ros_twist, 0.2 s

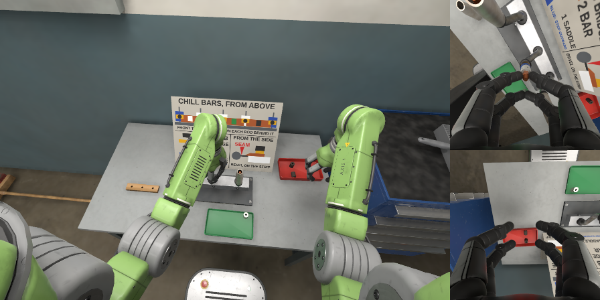R 464 -283 1042, 0 0 -100, -1 100 0, 35, tips 18 -26 146, 18 26 146, -18 26 146, -18 -25 146. L 467 78 983, 0 0 -100, 85 -52 0, 8, tips 19 13 146, 18 -11 145, -18 -5 143, -18 6 143. Base. Head 5 55. Camera 105 6 1659, 57 5 -82, 9 -100 0

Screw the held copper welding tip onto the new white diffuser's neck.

right_twist: {linear: {x: 0.000, y: 0.000, z: 0.000}, angular: {x: 0.00, y: 0.00, z: 0.00}}
right_gripper: {position: 0.036}
right_thumb: {thumb_x: 0.000, thumb_y: 0.000, thumb_z: 0.000}
right_index: {index_x: 0.000, index_y: 0.000, index_z: 0.000}
right_middle: {middle_x: 0.000, middle_y: 0.000, middle_z: 0.000}
right_ring: {ring_x: 0.000, ring_y: 0.000, ring_z: 0.000}
left_twist: {linear: {x: -0.012, y: 0.011, z: 0.005}, angular: {x: 0.00, y: -0.01, z: -0.74}}
left_gripper: {position: 0.000}
left_thumb: {thumb_x: 0.000, thumb_y: 0.000, thumb_z: 0.000}
left_index: {index_x: 0.000, index_y: 0.000, index_z: 0.000}
left_middle: {middle_x: 0.000, middle_y: 0.000, middle_z: 0.000}
left_ring: {ring_x: 0.000, ring_y: 0.000, ring_z: 0.000}
cmd_vel: {linear: {x: 0.000, y: 0.000}, angular: {z: 0.00}}
head: {pan: 0.00, tilt: 0.00}
